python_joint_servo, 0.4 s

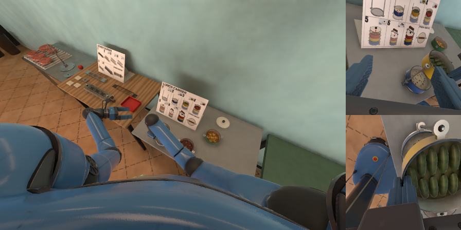R joints -50 23 79 0 -102 -15, 396 165 998, 0 0 -100, 91 -41 0, 4. L joints 46 19 78 66 -108 110, 508 378 1086, 44 -79 -43, -75 -58 31, 94. Torso joints 845. Base. Camera 100 10 1758, 54 7 -84, 14 -99 0
right.servo_j([-0.879, 0.400, 1.387, -0.002, -1.781, -0.270])
right.gripper.move(0.004)
left.servo_j([0.799, 0.331, 1.369, 1.147, -1.889, 1.918])
left.gripper.move(0.094)
torso.move(0.845)
base.move(0.000, 0.000, 0.000)

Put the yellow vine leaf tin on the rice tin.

right.servo_j([-0.882, 0.392, 1.337, -0.008, -1.722, -0.267])
right.gripper.move(0.000)
left.servo_j([0.799, 0.331, 1.371, 1.147, -1.890, 1.918])
